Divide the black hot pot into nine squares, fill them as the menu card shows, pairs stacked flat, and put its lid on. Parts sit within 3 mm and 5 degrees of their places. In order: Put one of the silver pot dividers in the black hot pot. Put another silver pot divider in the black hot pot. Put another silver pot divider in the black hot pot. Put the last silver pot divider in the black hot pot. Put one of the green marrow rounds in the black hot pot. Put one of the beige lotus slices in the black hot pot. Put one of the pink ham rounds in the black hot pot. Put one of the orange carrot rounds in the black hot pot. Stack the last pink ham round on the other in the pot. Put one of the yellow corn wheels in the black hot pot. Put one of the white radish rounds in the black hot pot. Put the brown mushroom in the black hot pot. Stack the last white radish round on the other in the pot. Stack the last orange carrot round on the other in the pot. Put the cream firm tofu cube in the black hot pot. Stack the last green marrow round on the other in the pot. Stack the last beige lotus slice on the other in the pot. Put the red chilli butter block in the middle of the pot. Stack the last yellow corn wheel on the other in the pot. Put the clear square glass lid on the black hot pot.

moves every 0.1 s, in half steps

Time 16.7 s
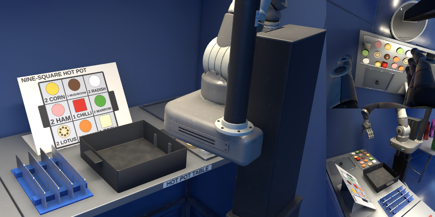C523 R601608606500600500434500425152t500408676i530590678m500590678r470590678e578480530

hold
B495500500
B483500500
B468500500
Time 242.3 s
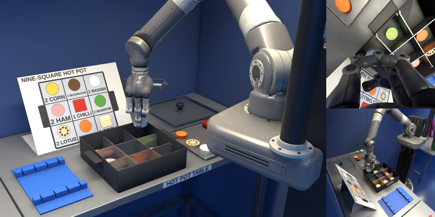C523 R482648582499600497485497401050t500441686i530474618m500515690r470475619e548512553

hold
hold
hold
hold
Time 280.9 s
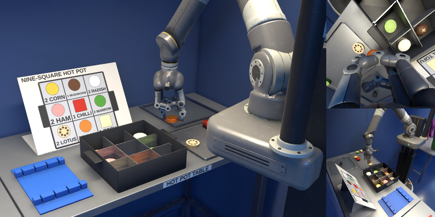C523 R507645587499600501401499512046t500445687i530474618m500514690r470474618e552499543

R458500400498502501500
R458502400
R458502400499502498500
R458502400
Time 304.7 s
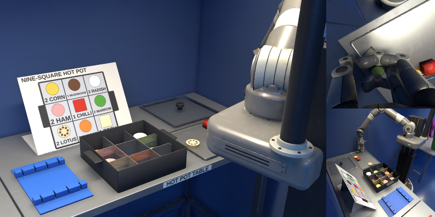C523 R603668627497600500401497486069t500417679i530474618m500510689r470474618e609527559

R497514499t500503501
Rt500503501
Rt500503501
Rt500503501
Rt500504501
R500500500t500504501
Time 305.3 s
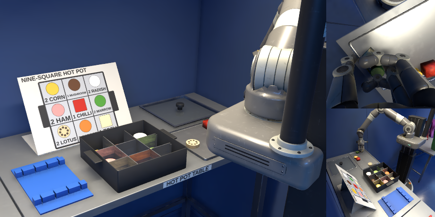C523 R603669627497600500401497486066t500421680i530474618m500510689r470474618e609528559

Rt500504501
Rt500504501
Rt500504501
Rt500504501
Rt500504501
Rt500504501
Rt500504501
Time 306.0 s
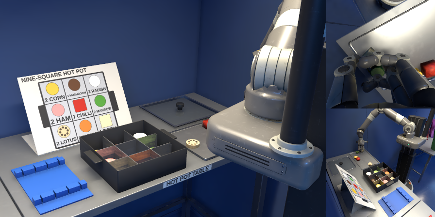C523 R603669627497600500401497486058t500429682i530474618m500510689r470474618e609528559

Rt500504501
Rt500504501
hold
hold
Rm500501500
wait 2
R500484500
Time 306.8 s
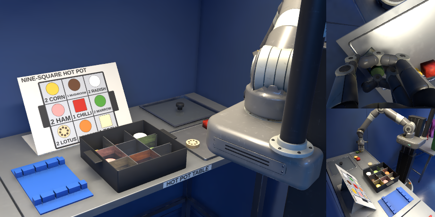C523 R603668627497600500401497486055t500431682i530474618m500509689r470474618e609528559

R500462500
R498436501
R496416500500502500500e498450471
R482410489499506498500e490440466
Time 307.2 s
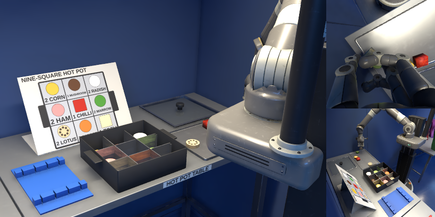C523 R602653627498600501401498488055t500431682i530474618m500509689r470474618e609519555

R466416473497508499500e479436463
R445442455498508501500
R427472440498506501500
R419490433500506500500
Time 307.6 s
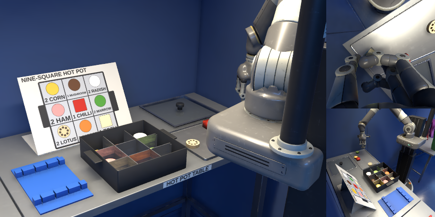C523 R589643616498600501400498493054t500431682i530474618m500509689r470474618e603506547

R414496433500506500500
R416496432497506499500
R419498433497506499500
R420500435498506501500
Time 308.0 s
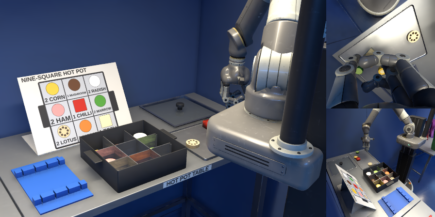C523 R572642604498600500400498498054t500431682i530474618m500508689r470474618e592498543

R420500435500506500500
R416500437500506500500
R413500439498504501500
R414500436498504501500
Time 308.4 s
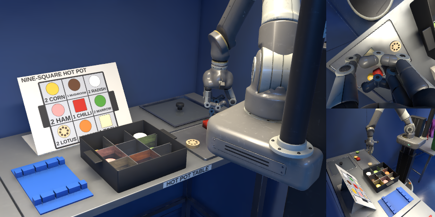C523 R551643588498600500400498502054t500431682i530474618m500508689r470474618e581493539

R414498433500506500500
R413498432500506500500
R413500432498506501500m500499500
R416500432498506501500
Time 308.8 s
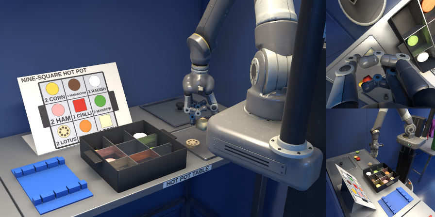C523 R532643573498600500400498507054t500431682i530474618m500508689r470474618e568489534

R417500434500506500500
R415498435500506500500
R416498437m500499500
R418498436498504501500
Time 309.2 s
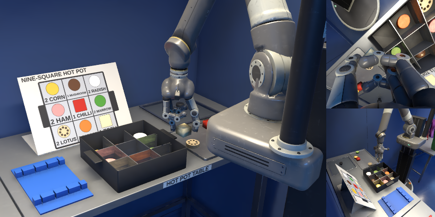C523 R514642559499600501401499511054t500431682i530474618m500509689r470474618e555488529

R425502436498506501500
R444514453501506502500
R467524475
R488518491498502501500
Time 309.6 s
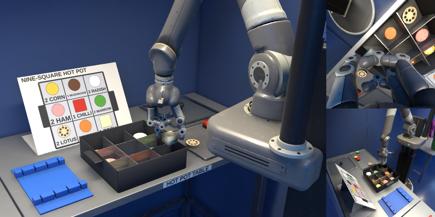C523 R503646550499600501401498515054t500431682i530474618m500508689r470474618e545489526

hold
hold
hold
hold
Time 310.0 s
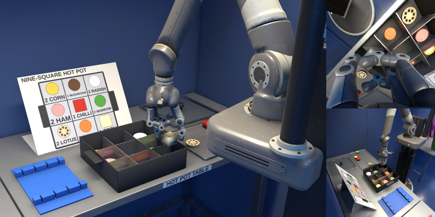C523 R503646550498600500401498515054t500431682i530474618m500508689r470474618e545489527

hold
hold
hold
R500516500501500502500
R500534500502498503500
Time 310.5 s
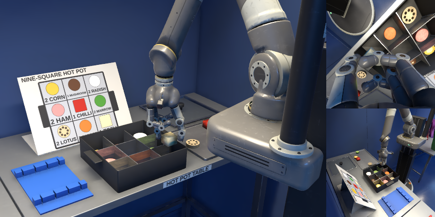C523 R503647550498600500401498515053t500431682i530474618m500508689r470474618e544490528

R498550501500498504500
R497558502
R499562503
R501558502
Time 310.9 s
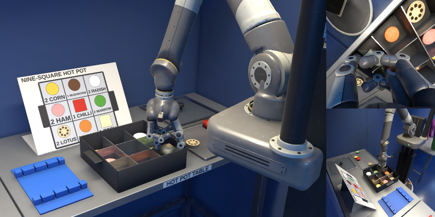C523 R503660551496600500401496514053t500431683i530474618m500508689r470474618e537498534

R502544499
R503530498
R502520499
R500514500
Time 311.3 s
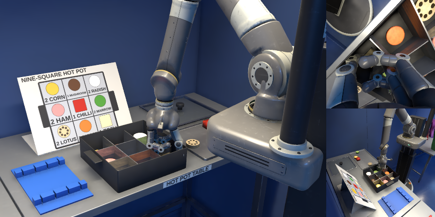C523 R503667550496600500401496514053t500432683i530474618m500508689r470474618e531504537

R499508503
R500502500
hold
hold
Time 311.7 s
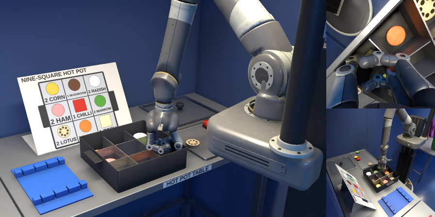C523 R503668550496600501401496515053t500432683i530474618m500508689r470474618e530505537

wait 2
R497500499
hold
R497500499
hold
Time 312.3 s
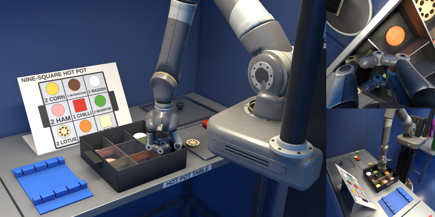C523 R502668550496600501401496514053t500432683i530474618m500508689r470474618e530505537

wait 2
Rt500496499
hold
Rt500496499
Rt500496499m500501500
Rt500496499
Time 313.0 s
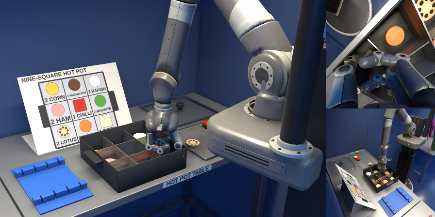C523 R502668550496600501401496514055t500428682i530474618m500506688r470474618e530505537

Rt500496499
Rt500496499
Rt500496499
hold
Rt500496499
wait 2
R502498499t500496499
R499498498
R497498499
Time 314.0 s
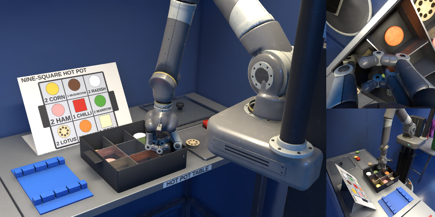C523 R502668550495600501401495514056t500425681i530474618m500504688r470474618e530505537

R497496499t500496499
Rt500496499
Rt500496499
Rt500496498
hold
Rt500498499
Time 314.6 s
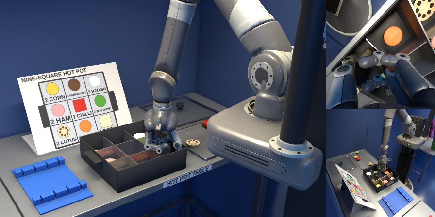C523 R501668550495600501401495514058t500422680i530474618m500503688r470474618e530504536

R502494499
R502486499
R502474499
R503462501
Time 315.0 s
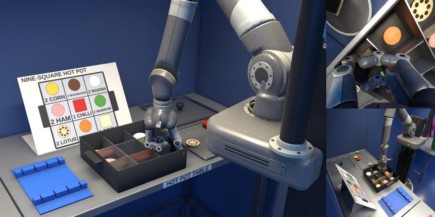C523 R501665550495600501401495514058t500422680i530474618m500503688r470474618e532502535

R503442501
R499424503502504499500e554450474
R495420507501516497500e549452468
R490422510499530498500t500497499e536458462
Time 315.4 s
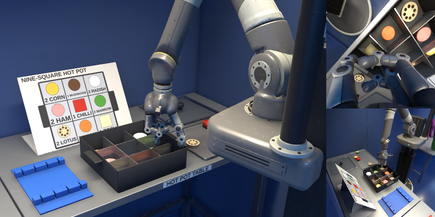C523 R501650551496600502402496520060t500420680i530474618m500503688r470474618e542492529

R479422516497538499500t500497499
R474418524499538498500t500497499
R475416525498536497500t500497499
R475416521498538497500t500497499
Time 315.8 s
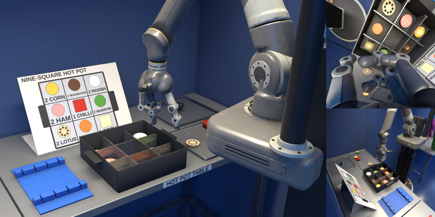C523 R496632555498600502411497546062t500418679i530474618m500503688r470474618e547484520

R478418522499538498500t500497499
R479418523497538499500t500497499
R479418523497538499500t500497499
R477422520499536498500t500497499
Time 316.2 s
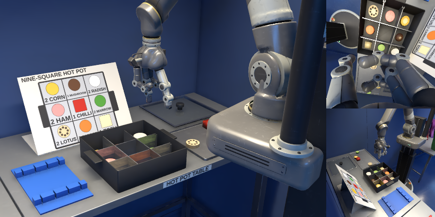C523 R492614560499600501429499570065t500415678i530474618m500503688r470474618e550480512

R480440514499528498500t500497499
R485460511499518498500t500497499
R492482507499510498500t500497499
Rt500497499
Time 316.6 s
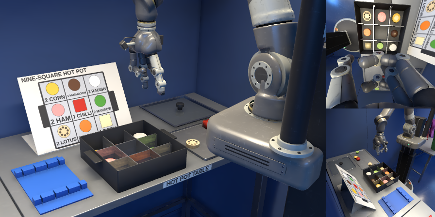C523 R489604562500600501440500580068t500412677i530474618m500503688r470474618e551479510

R500500500t500497499
Rt500497499
Rt500497499
Rt500497499
Rt500497499
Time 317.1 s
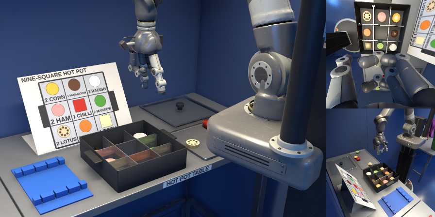C523 R489604562500600500441500581074t500407675i530474618m500503688r470474618e551479510

Rt500497499
Rt500486492
hold
Rt500487492
Rt500490493
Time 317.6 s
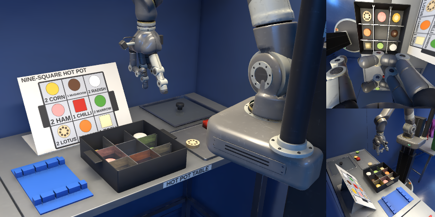C523 R489604562500600500441500580086t500394668i530474618m500503688r470474618e551479510

hold
hold
Ri500501506m500509502r500501506
Rt500504503i500511532m500526504r500511532
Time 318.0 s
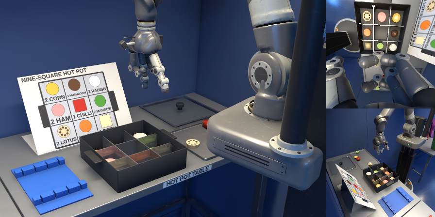C523 R489604562500600500441500580092t500388664i530474619m500504688r470474619e551479510

Rt500512508i500552560m500554502r500551560
Rt500517511i500604554m500570494r500603555
Rt500516509i500596530m500569487r500597531
Ri500564504m500548486
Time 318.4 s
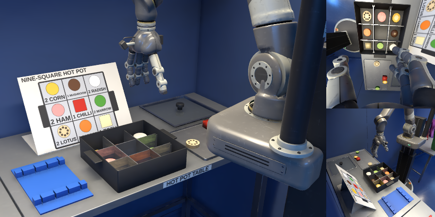C523 R489604562500600500441500580143t500401673i530558685m500567687r470558685e551479510

Rt500506503i500529494m500520492r500529494
Ri500516495m500507496r500516495
Ri500510497
Rt500510504i500502500m500498501r500502500
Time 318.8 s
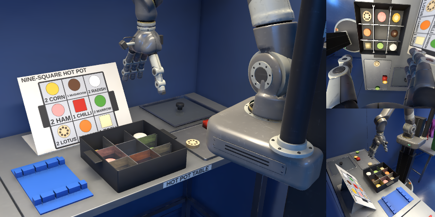C523 R489604562500600500441500580152t500407676i530588679m500589679r470588679e551479510

Rt500538512i500483507m500481507r500483507
Rt500578511i500454512m500452512r500453512
Rt500610493i500438510m500436510r500437510
Rt500611471i500442504m500440503r500442504
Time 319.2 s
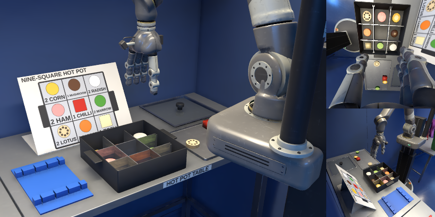C523 R489604562500600500441500580058t500469689i530552690m500551690r470552690e551479510

Ri500464500m500463499r500464500
Ri500484499r500484499
Rt500527482i500492499m500480498r500491499
Rt500525483i500493499r500494499
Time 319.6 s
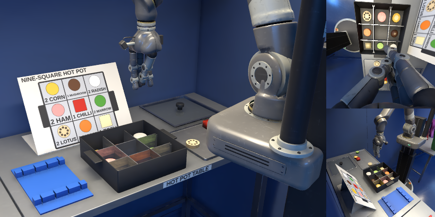C523 R489604562500600500441500580000t500523675i530517690m500538692r470516690e551479510

Ri500506500r500506500
Ri500506500r500506500
Ri500504500r500504500
Ri500494498r500495498
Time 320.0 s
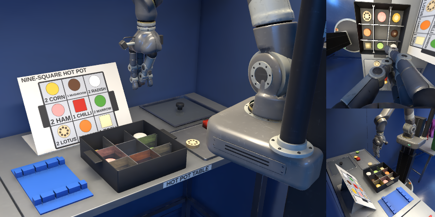C523 R489604562500600500441500580000t500525674i530519689m500541692r470519689e551479510

Ri500492498r500493498
Ri500492498r500493498
Ri500494498r500494498
Rr500495498
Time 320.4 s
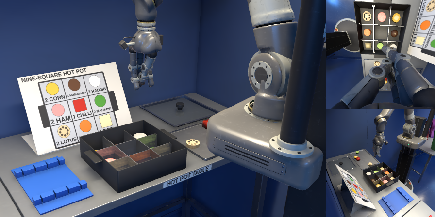C523 R489604562500600500441500580000t500525674i530511687m500541692r470511687e551479510

Ri500496498r500495498
Ri500497498r500496498
Ri500497498r500496498
Ri500496498r500496498
Ri500496498r500496498
R507504505i500496498r500496498
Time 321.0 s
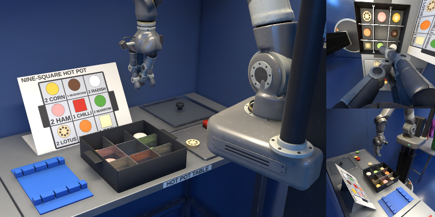C523 R489604562500600500441500580000t500525674i530504683m500541692r470503683e551479510

R522508515i500496498r500497498
R544516533i500496498r500497498
R565522551i500497498r500497498
R580528561498498501500i500497498r500497498
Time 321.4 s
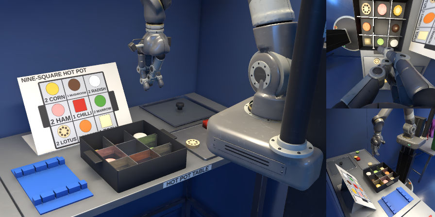C523 R498607569500600500441500581000t500525674i530499681m500541692r470499681e553479512

R582530560i500498498r500497498
R580530561i500498498r500497498
R578528562i500498498r500497498
R579526563502498499500i500497497r500497498
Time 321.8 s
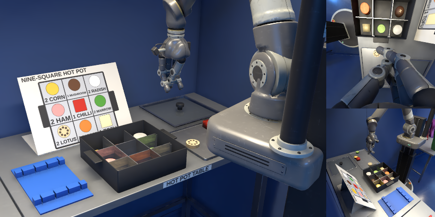C523 R515614582500600499440500580000t500525674i530496678m500541692r470496678e557482519

R582526564i500497497r500498498
R583526561i500497497r500498498
R582526560i500497497r500498498e532520541
R581528558i500497497r500498497
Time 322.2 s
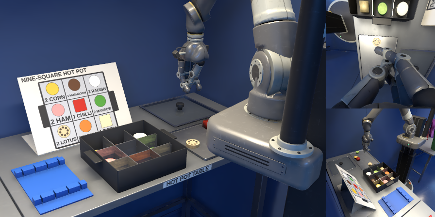C523 R533620596500600500439500579000t500525674i530492675m500541692r470493676e563485528

R583528559502498499500i500497497r500498497
R582526560i500497497r500498497
R583526561i500497497r500497497
R582528564i500497497r500496497
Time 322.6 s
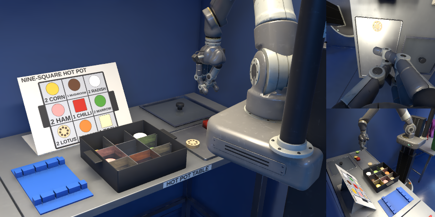C523 R552626609500600500439500579000t500525674i530489671m500541692r470490672e569491538

R580530565i500497497r500497496
R582530564500498500500i500497497r500497497
R583530561i500498497r500498497
R583528561i500498497r500497497
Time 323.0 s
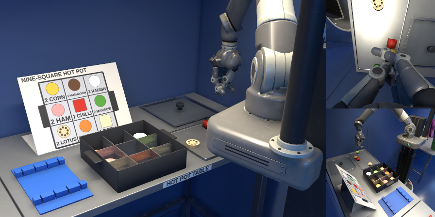C523 R570633623500600499438501578000t500525674i530485667m500541692r470486668e577501548

R582526560503500501500i500498497r500497497
R580524561i500498497r500497497
R581524562502498499500i500498497r500498497
R572522554i500498497r500498497
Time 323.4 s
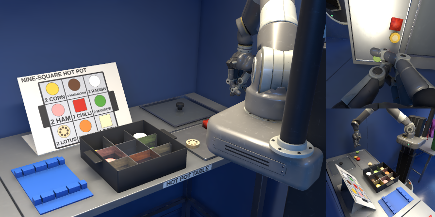C523 R588638637500600499437501578000t500525674i530483663m500541692r470483665e586512557

R551518538i500498497r500499497
R528512521i500498497r500499497
R511504508i500498496r500499497
R501500502r500498496
